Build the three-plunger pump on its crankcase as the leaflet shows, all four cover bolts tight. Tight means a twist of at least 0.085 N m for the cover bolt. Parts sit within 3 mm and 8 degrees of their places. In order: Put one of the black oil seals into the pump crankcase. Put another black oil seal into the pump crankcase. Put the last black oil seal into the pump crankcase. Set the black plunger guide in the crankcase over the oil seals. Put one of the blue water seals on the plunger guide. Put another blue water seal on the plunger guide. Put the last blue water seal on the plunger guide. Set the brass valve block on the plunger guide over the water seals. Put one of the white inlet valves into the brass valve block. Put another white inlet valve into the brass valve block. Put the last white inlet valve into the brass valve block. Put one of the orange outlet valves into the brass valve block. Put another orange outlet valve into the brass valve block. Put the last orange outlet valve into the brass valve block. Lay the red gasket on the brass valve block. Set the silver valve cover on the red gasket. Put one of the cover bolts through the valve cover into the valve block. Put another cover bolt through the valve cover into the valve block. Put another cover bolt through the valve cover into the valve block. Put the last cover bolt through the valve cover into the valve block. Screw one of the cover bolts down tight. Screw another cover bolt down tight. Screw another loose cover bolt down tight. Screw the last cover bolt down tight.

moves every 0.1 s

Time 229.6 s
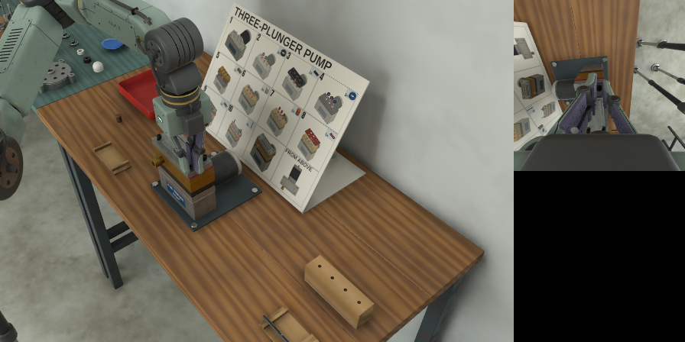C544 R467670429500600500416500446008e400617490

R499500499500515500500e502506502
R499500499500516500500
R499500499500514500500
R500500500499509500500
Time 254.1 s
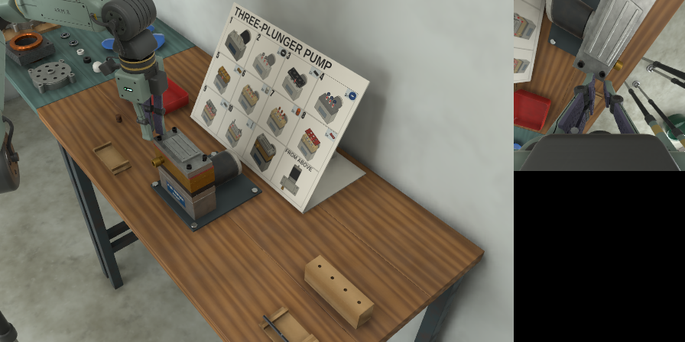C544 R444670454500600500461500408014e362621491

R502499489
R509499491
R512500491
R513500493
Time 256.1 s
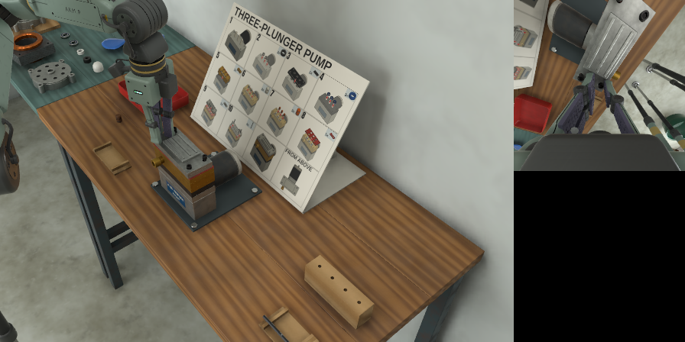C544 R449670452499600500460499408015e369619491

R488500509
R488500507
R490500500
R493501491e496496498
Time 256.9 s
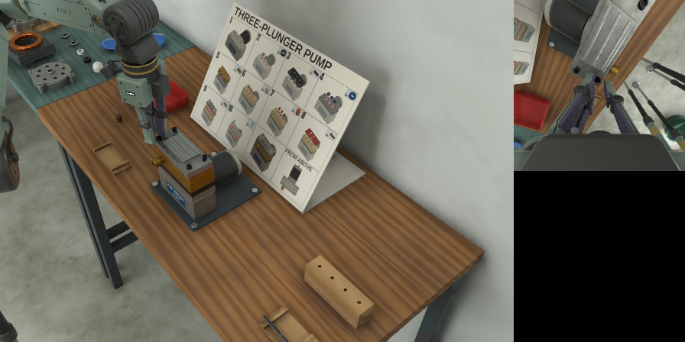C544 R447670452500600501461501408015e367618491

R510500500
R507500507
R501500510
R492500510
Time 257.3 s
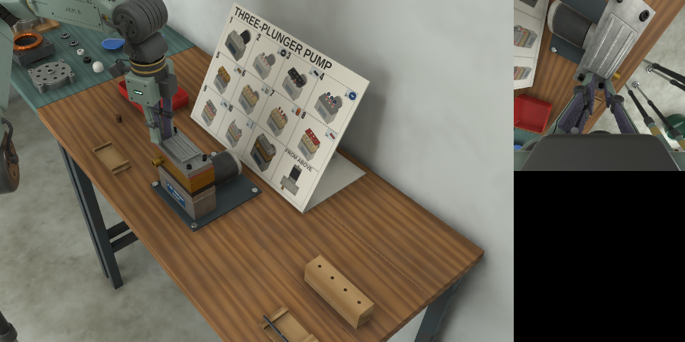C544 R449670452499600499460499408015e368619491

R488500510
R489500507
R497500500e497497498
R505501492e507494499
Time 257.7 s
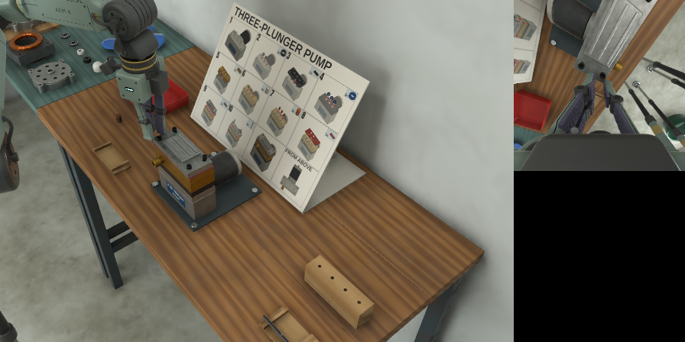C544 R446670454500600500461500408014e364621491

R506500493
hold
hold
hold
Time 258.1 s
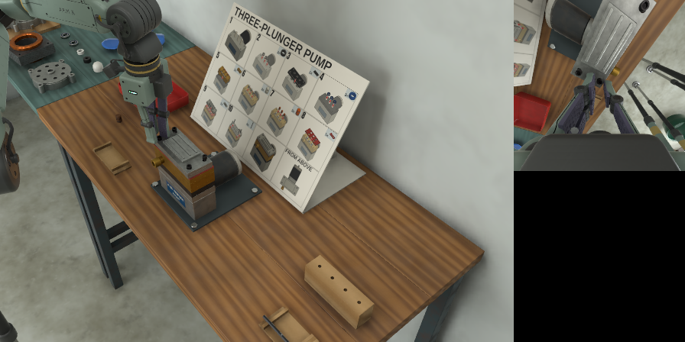C544 R447670452500600500461500408014e366619491

R493500499
R488500498
R495500496
R504500493
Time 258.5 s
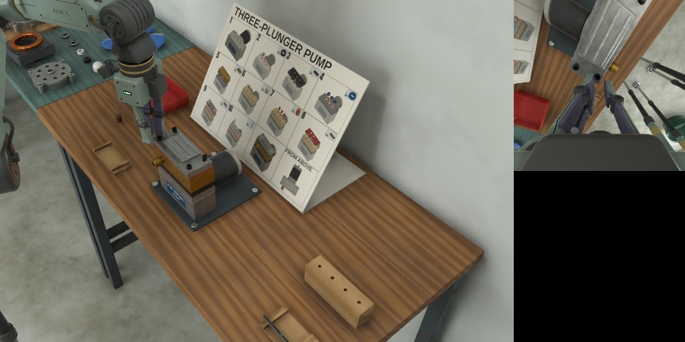C544 R445670452501600501461501408015e364620490

R510500492
R512500493
R511500500
R507500507
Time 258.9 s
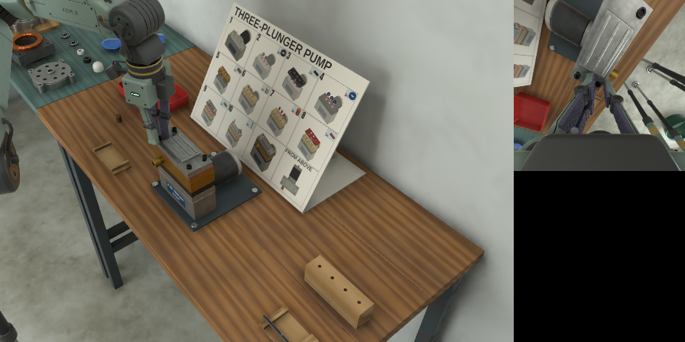C544 R449670451499600500461500408014e369619491

R500500510e493502500
R492500509e485501498
R488500509
R489500507
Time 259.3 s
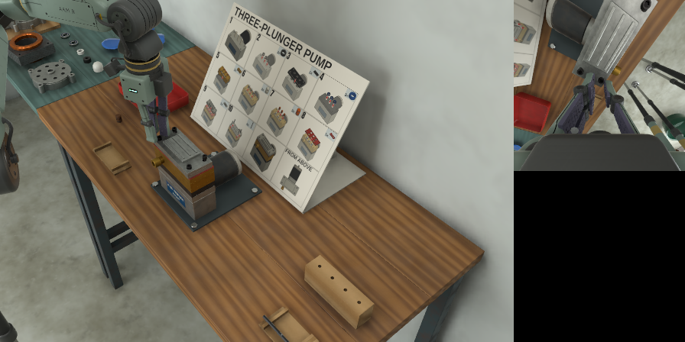C544 R447669454500600499461499408014e365620490

R491500499
R494500490
R502500489
R509501491
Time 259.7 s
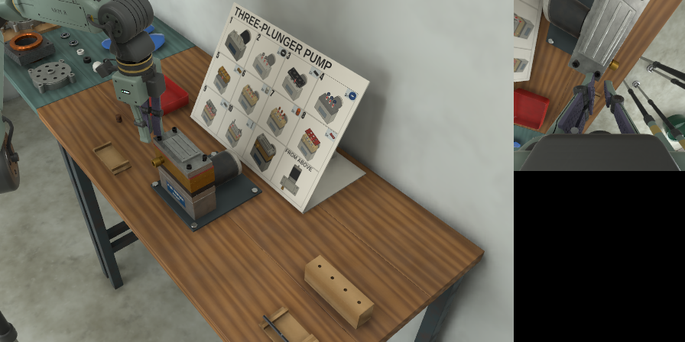C544 R445669453500600501461501408015e363620490

R512501491
R513500493
R511500500
R507500507
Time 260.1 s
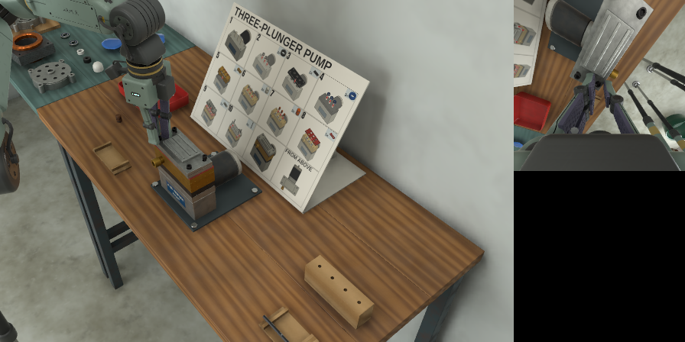C544 R449669451499600501461500408014e369618491

R501501509
R492501510e484504499
R488500510
R488500507
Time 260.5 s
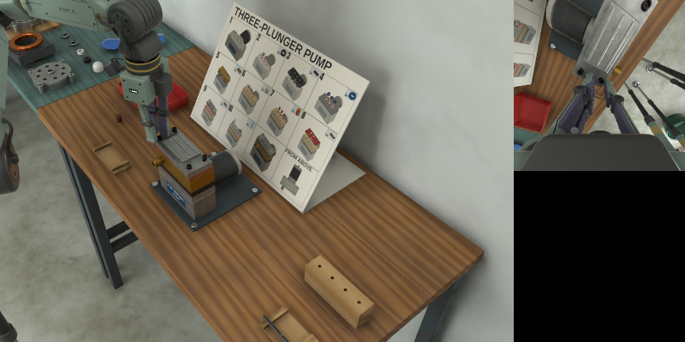C544 R447670454500600500460500408015e365620490

R491501499
R494500490
R502499489
R509500491
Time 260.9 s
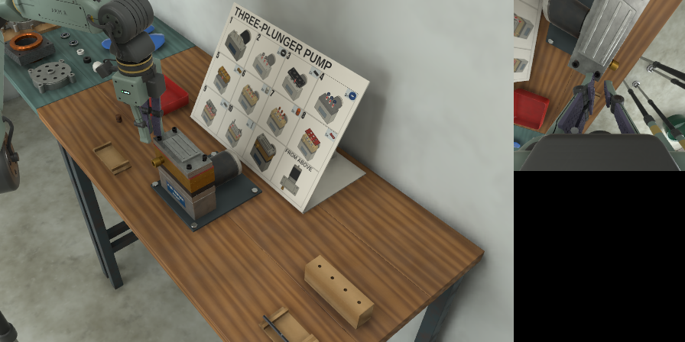C544 R444670453500600501461501408015e363620490

R513500491
R513501493
R510500500
R507500508e501500500
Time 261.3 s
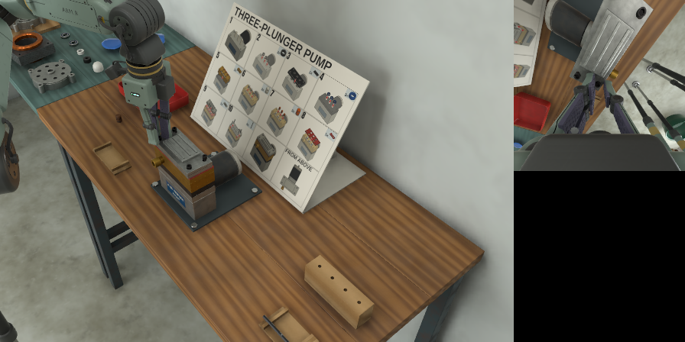C544 R449670451499600501461500408014e369618491

R501501510
R492500509
R488500509
R488500507
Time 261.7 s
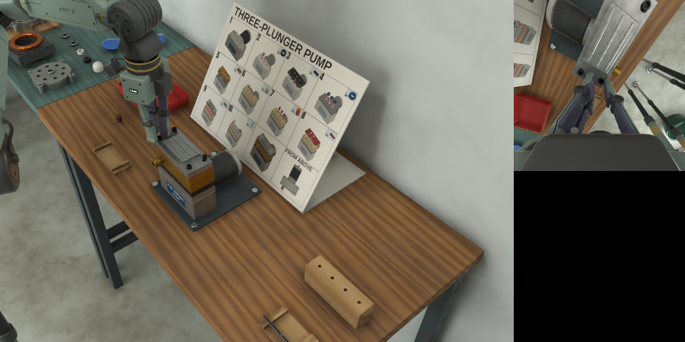C544 R447670454500600499460499408014e365620490

R490501499
R494501490
R502500489
R510499491
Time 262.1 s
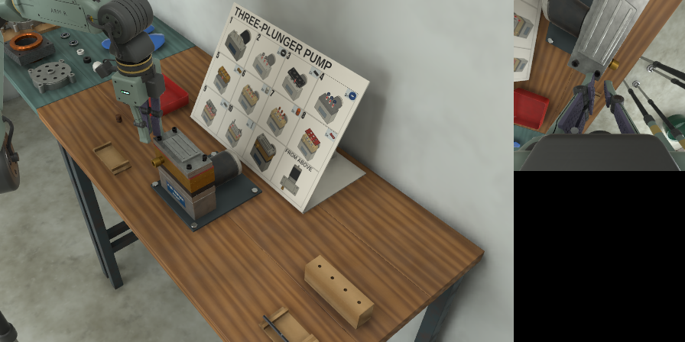C544 R444670453500600501461501408015e363620490

R515499490
R514500492e514495501
R511500500e507499501
R507500508e501502501
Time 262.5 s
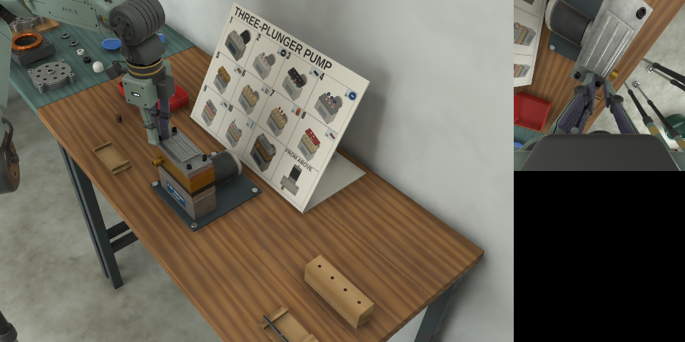C544 R449669451499600501461500408014e369617490

R501500510
R492501509
R488501509
R488500507
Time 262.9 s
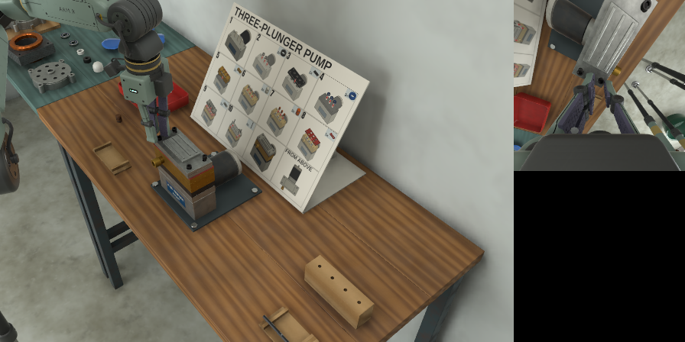C544 R447670454500600499460499408015e365620490

R490500499
R494501490
R502500489
R509500491
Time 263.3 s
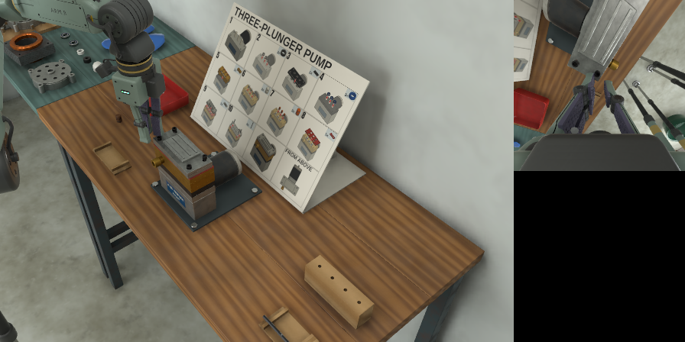C544 R444670453500600501461501408015e363619490

R514500490
R513501493
R511500500e508498501
R507500507
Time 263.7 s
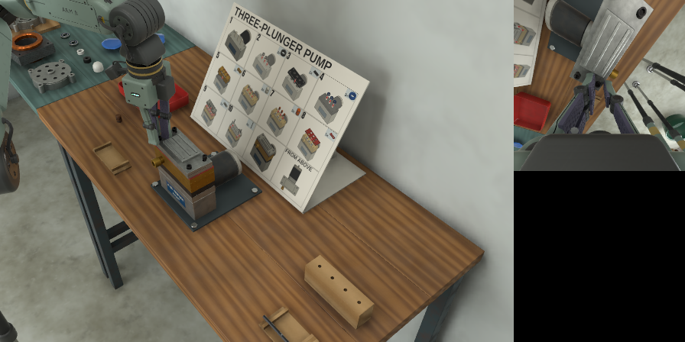C544 R449670451499600501461500408014e369617490

R501500509
R492500509
R488500509
R489500507
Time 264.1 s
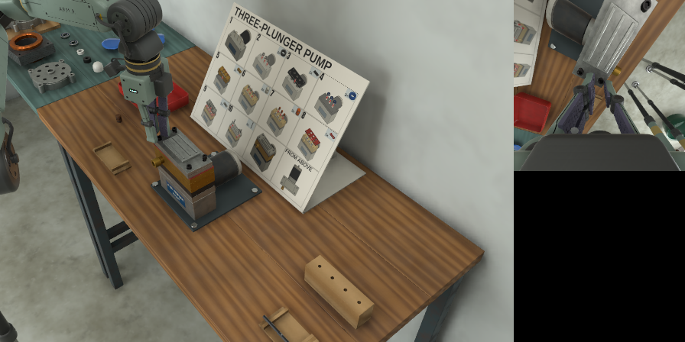C544 R447670454500600499460499408015e365620490

R497500499
R505500492
R506500493
hold
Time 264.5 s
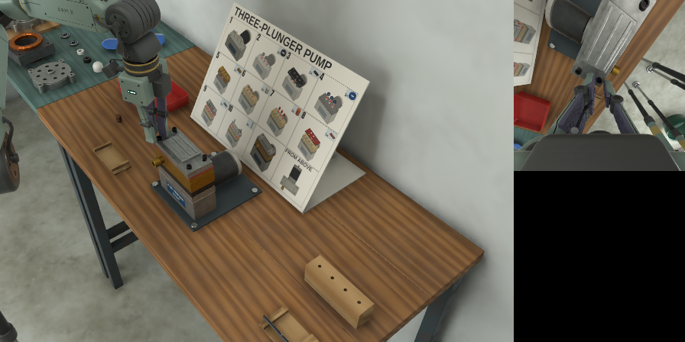C544 R447670452500600500461500408014e366619491

hold
hold
R501500498500484500503
R502500497500467500500e499493498
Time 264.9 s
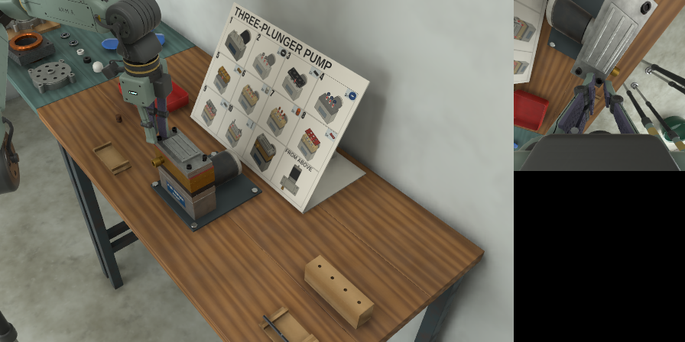C544 R447670452500600500470500405015e366618490

R501500498500461500500e500494497
R501500499500464500483e503502501
R500500499500478500500e503507504
R500500499500492500500
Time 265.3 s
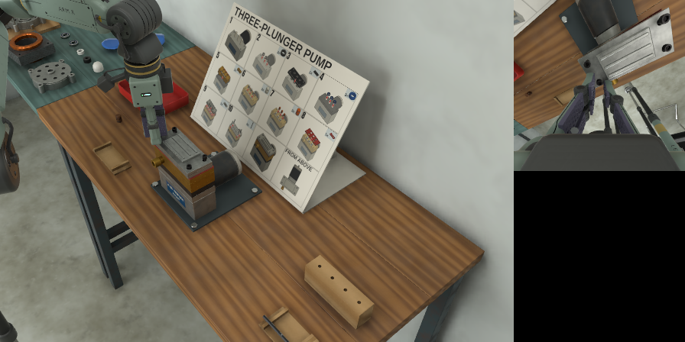C544 R448670451500600500518500402011e367618490

hold
R500500500500500500500
hold
hold
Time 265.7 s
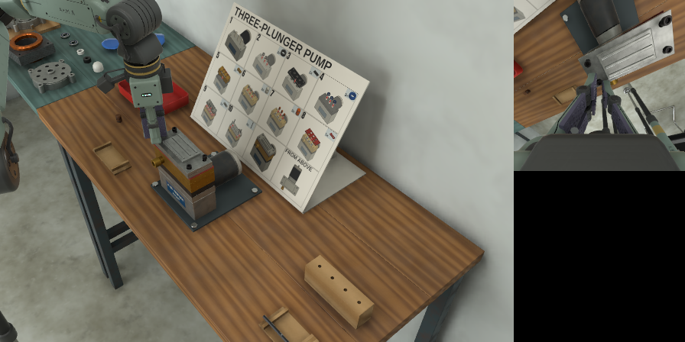C544 R448670451500600500519500402008e367618490

hold
R500500500500501500500
R500500500500508500500
R500500501500515500500
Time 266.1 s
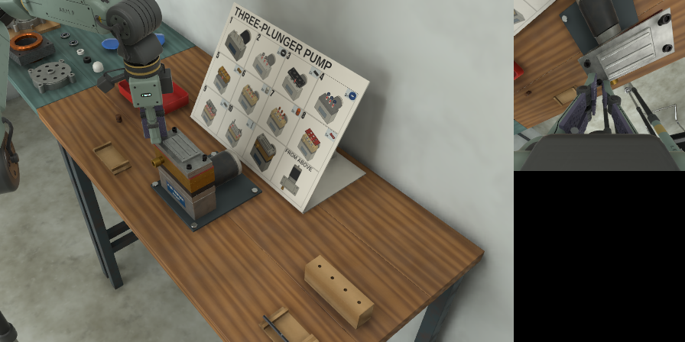C544 R448670451500600500514500401008e367619491

R500500501500516500500
R500500501500513500500
R500500500500508500500
R500500500
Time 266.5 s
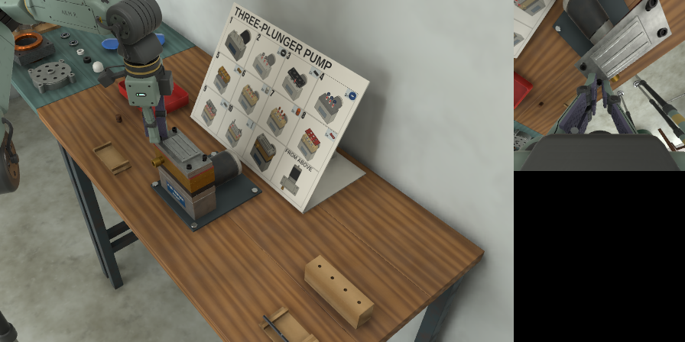C544 R448670452500600500495500400008e368623492

hold
hold
R500500501500507500500
R500500501500515500500
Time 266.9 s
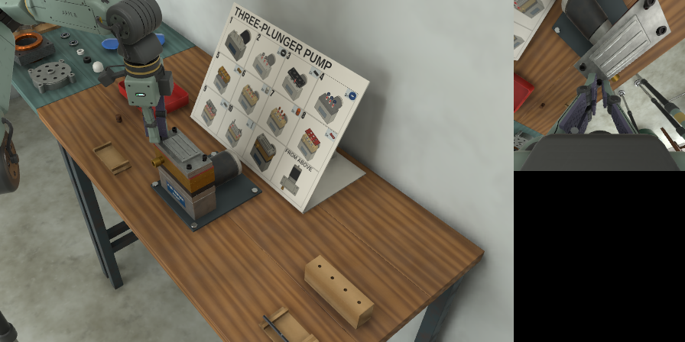C544 R448670452500600500490500401008e368624493

R500500501500517500500e501508503
R500500501500514500500
R500500501500508500500
hold
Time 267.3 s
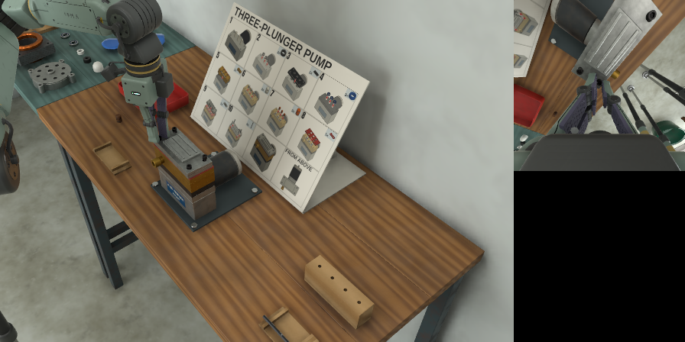C544 R448670452500600500471500404008e369626494

hold
R500500501500508500500
R500500501500516500500e499500500
R500500501500517500500e495491497
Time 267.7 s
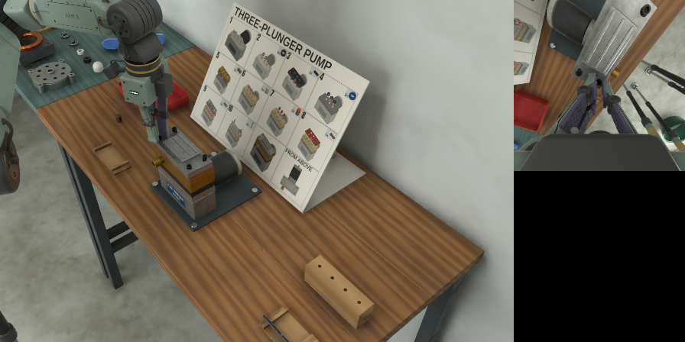C544 R448670452500600500460500408008e369627494

R500500501500514500500
R500500501501509500500
hold
hold
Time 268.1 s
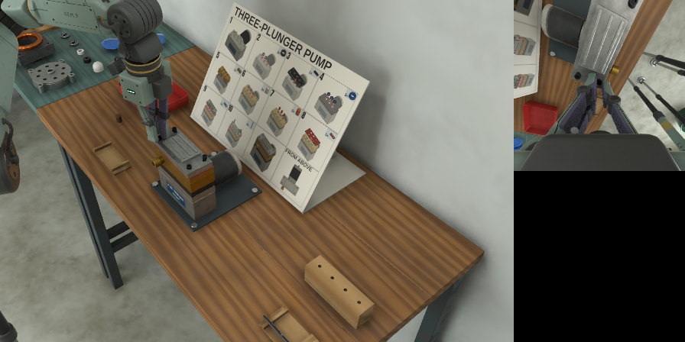C544 R448670452500600500449500414008e369626493

R500500501500509500500e501503501
R500500501500516500500
R501500501500517500500e503506502
R501500501500515500500e500497499
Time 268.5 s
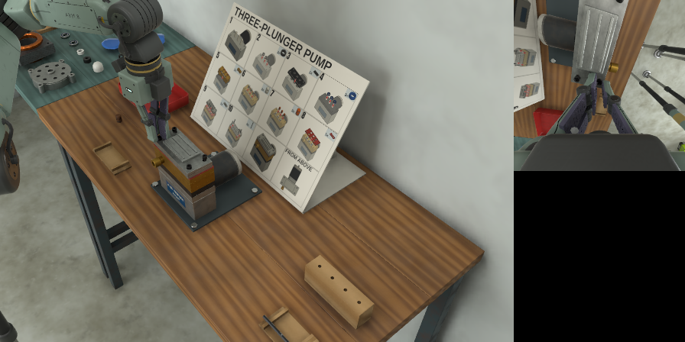C544 R448670453500600500435500424008e370628494

R500500500500509500500
R500500500
hold
hold
R500500500500500500515
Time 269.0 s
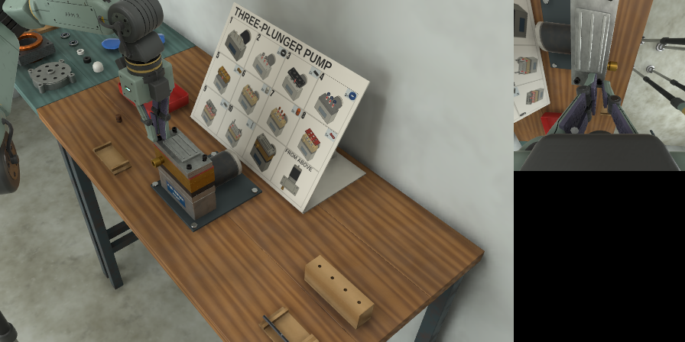C544 R448670453500600500429500429008e369627494

R500500500500500500507
hold
hold
R501495500
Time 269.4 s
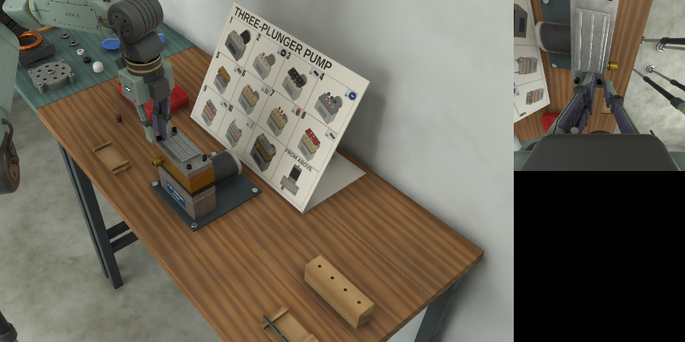C544 R448670453500600500429500429015e369627494

R502486501
R505484505500503500500
R510489509500509500500e506494499
R513495511500510500506e505491498
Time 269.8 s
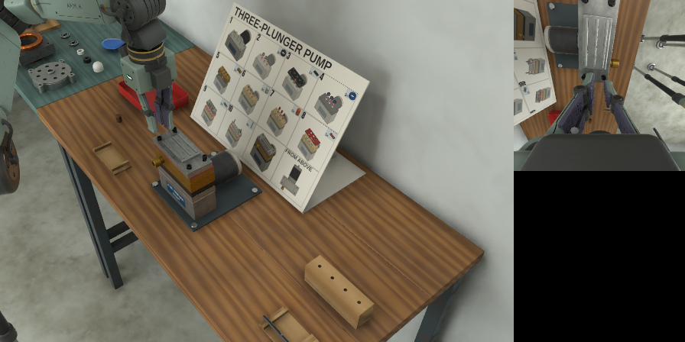C544 R450664455500600500425500434015e371624493

R511499510e502489497
R508501508e501491497
R507502506
R505503504500500500497
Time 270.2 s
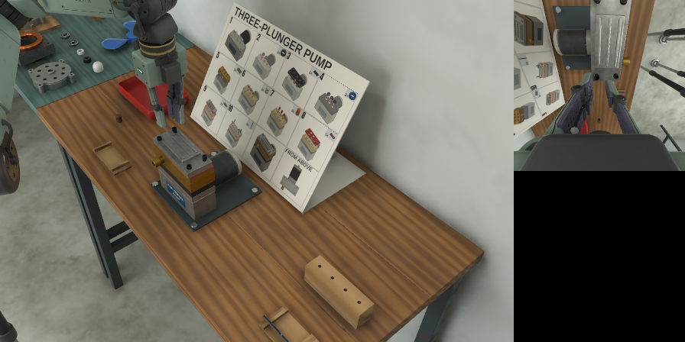C544 R454664458500600500422500437021e372621492

hold
hold
hold
hold
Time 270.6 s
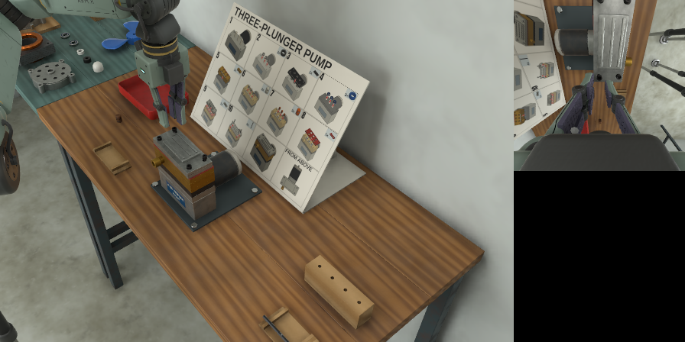C544 R455665459500600500422500437018e373621493

hold
hold
R500504500
R500508500
R500509500
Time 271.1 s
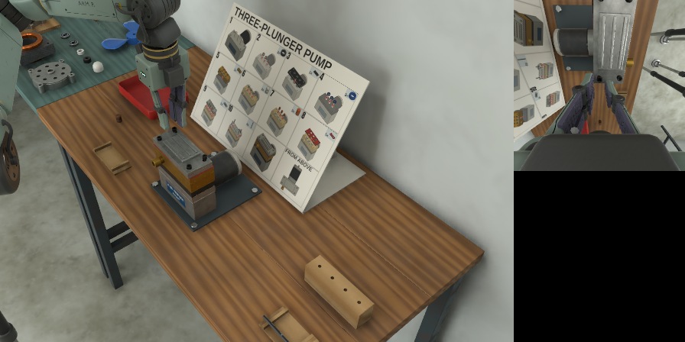C544 R455667459500600500422500437018e373622493

R500508500
R500507500
R499505500500500500496
R493503502
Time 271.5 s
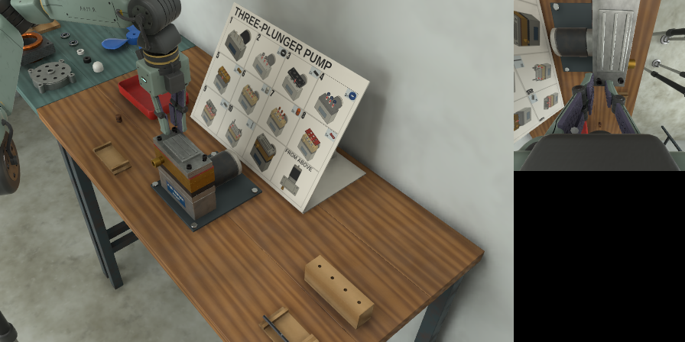C544 R454670459500600500422499437017e373624493

R489500504
R496499498
R503500490e507494499
R509500486
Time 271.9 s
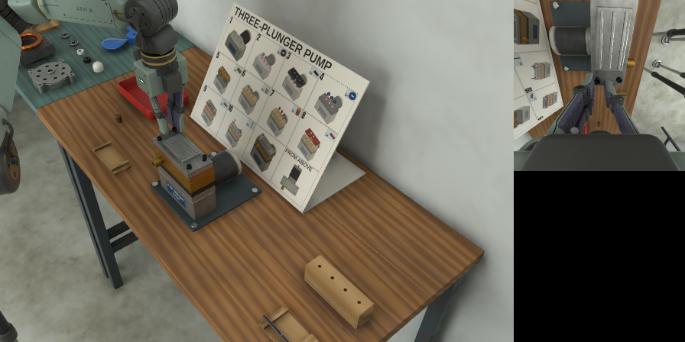C544 R454670458500600500423500437015e371624493

R510500487500501500500
R509500496
R507500506
R500500512
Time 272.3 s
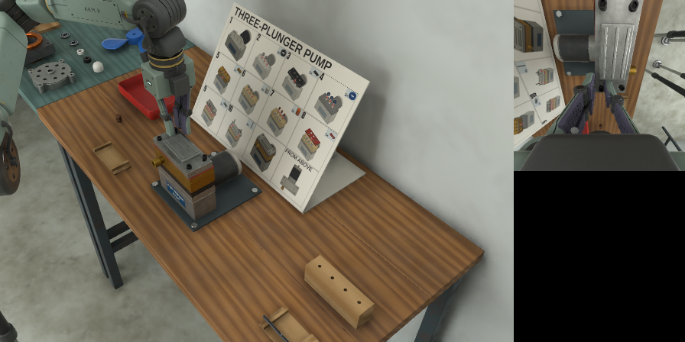C544 R457670457500600500422500437016e376623493

R493500514
R490500514
R490500510e487500498
R491500501e489498498
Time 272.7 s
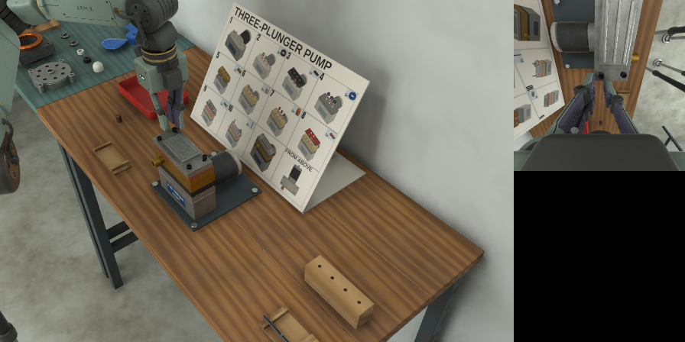C544 R453670462500600500422500437014e370625493

R492500495
R500500490
R506500486
R510500484
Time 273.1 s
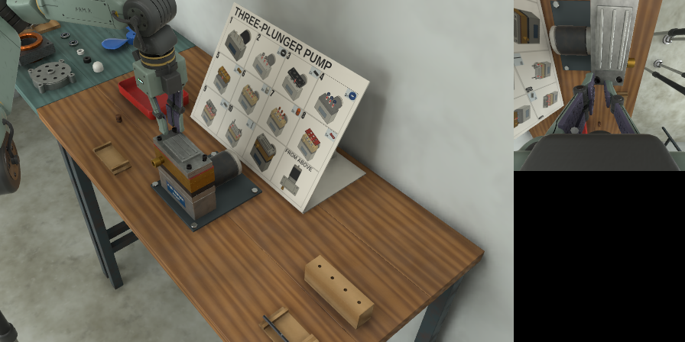C544 R454670458501600501423501437016e371624493

R511500487
R509500496
R507500506
R500499512e495501500
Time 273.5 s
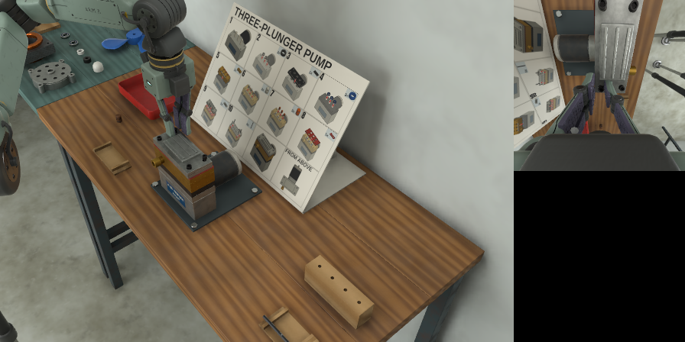C544 R457670457500600500422500437016e376623493

R493500514e487501499
R491500514
R491500510
R491500502
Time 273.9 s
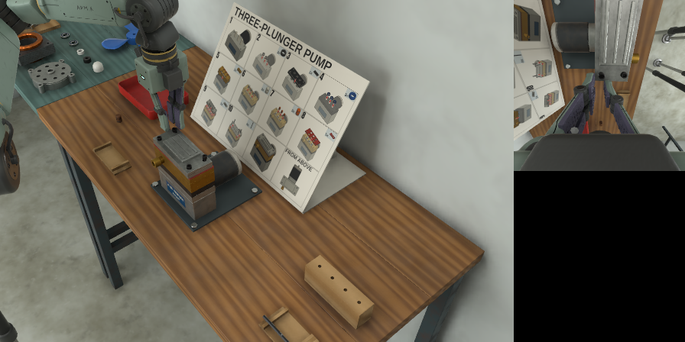C544 R453670462500600500422500437014e370624493

R492500495
R499500490
R507500486
R510499484
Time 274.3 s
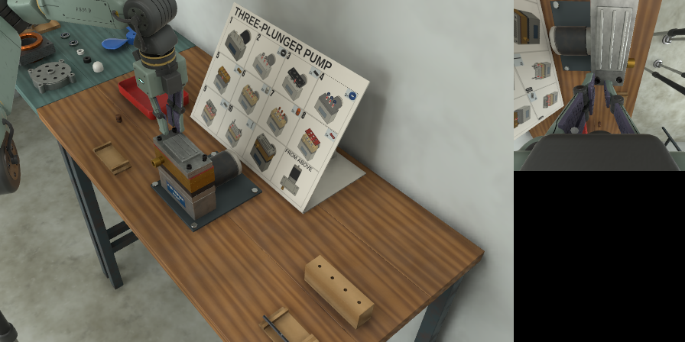C544 R454670458501600501423501437015e371624493

R511499487e516494500
R510499496e511496500
R508500506e505499500
R499501512
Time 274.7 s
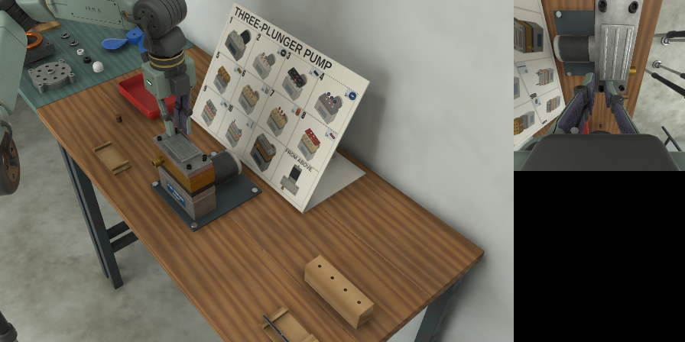C544 R457670457500600500422500437016e376622493

R492500515
R490500514
R491500509
R491500501
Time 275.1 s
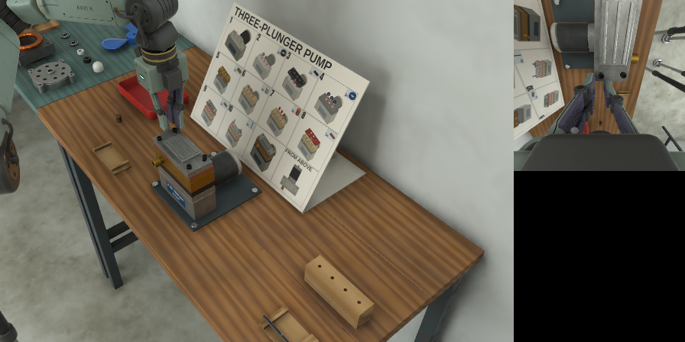C544 R453670461500600500422500437014e370624493

R492500495
R499500490
R506500486
R510500484e515493500
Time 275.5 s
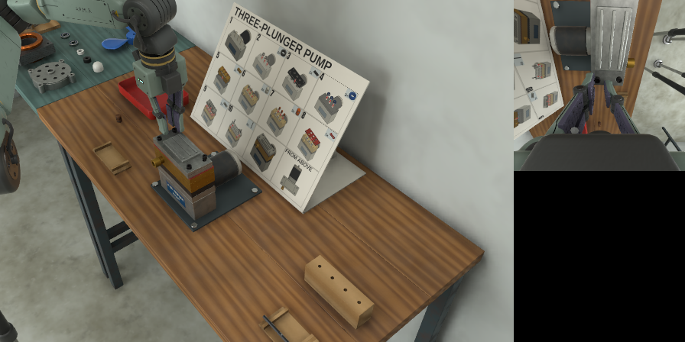C544 R454670458501600501423501437015e371624493

R510500487e516493499
R509500496e511497500
R508500506
R500500512
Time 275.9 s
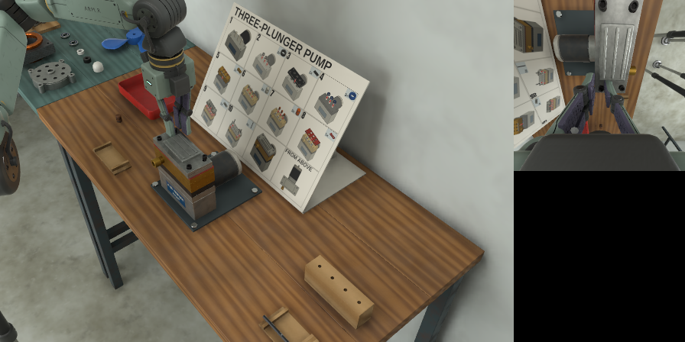C544 R457670457500600500422500437016e376622493

R493500514
R491500514
R491500510
R491500502
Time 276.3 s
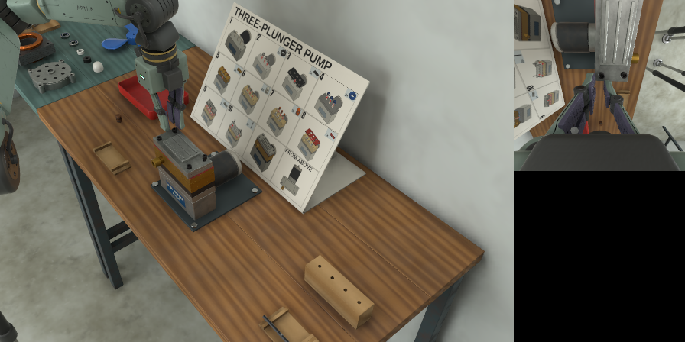C544 R453670462500600500422500437014e370624493

R492500495
R499500490
R507500486e512492499
R510500484
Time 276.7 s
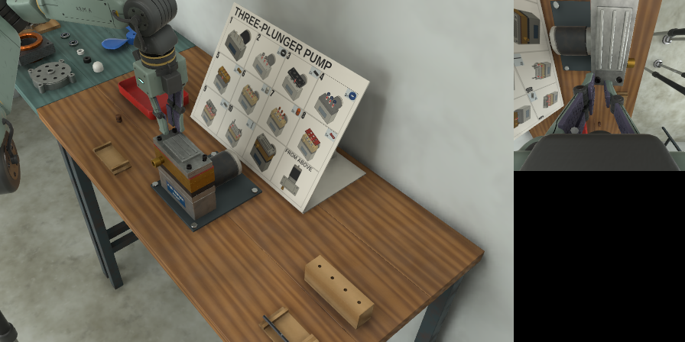C544 R454670458501600501423501437015e371623493

R510500487
R510500496
R508500506
R500500512
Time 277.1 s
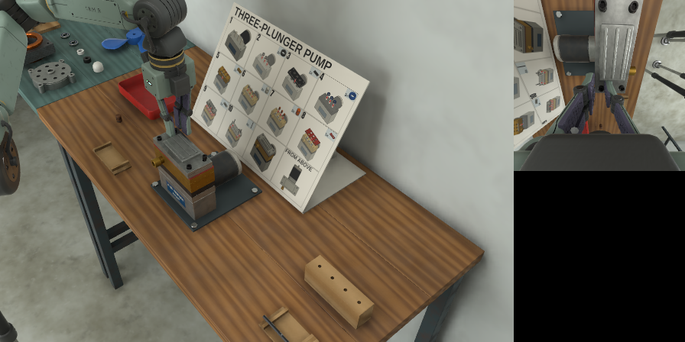C544 R457670457500600500422500437016e376622493

R493500515
R490500514
R491500509e486501499
R498500499e497497499
